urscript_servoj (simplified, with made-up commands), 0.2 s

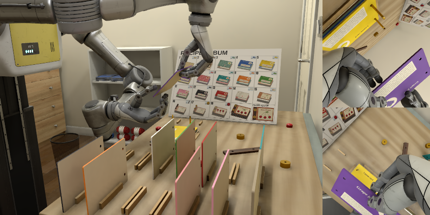R joints 84 20 -60 70 90 -100 61, 641 47 1078, -71 0 -71, 70 12 -70, 0, tips 17 42 134, 25 57 136, 6 56 135, -11 53 131. L joints 44 20 -92 95 -53 -100 -80, 571 10 1011, 71 0 71, -70 -14 70, 27, tips 15 -29 134, 25 -72 135, 7 -72 135, -12 -73 131. Torso joints 773. Base. Camera 912 -821 1198, -36 90 -25, 93 36 -4
right: servoj([1.4708, 0.3575, -1.0465, 1.2230, 1.5772, -1.7418, 1.0567])
right: rq_move(255)
right: set_thumb([0.017, 0.042, 0.134])
right: set_index([0.025, 0.057, 0.136])
right: set_middle([0.006, 0.056, 0.135])
right: set_ring([-0.011, 0.053, 0.131])
left: servoj([0.7612, 0.3507, -1.5988, 1.6607, -0.9312, -1.7371, -1.3974])
left: rq_move(190)
left: set_thumb([0.015, -0.029, 0.134])
left: set_index([0.025, -0.072, 0.135])
left: set_middle([0.007, -0.072, 0.135])
left: set_ring([-0.012, -0.073, 0.131])
set_torso([0.773])
set_base([0.000, 0.000, 0.0000])

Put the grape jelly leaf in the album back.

right: servoj([1.4711, 0.3572, -1.0464, 1.2221, 1.5774, -1.7421, 1.0562])
right: set_thumb([0.015, 0.058, 0.128])
right: set_index([0.023, 0.048, 0.132])
right: set_middle([0.007, 0.053, 0.133])
right: set_ring([-0.011, 0.051, 0.130])
left: servoj([0.7622, 0.3455, -1.5967, 1.6441, -0.9357, -1.7322, -1.3818])
left: rq_move(215)
left: set_thumb([0.016, -0.035, 0.134])
left: set_index([0.025, -0.067, 0.135])
left: set_middle([0.007, -0.069, 0.135])
left: set_ring([-0.012, -0.069, 0.131])
set_base([0.000, 0.000, 0.0002])
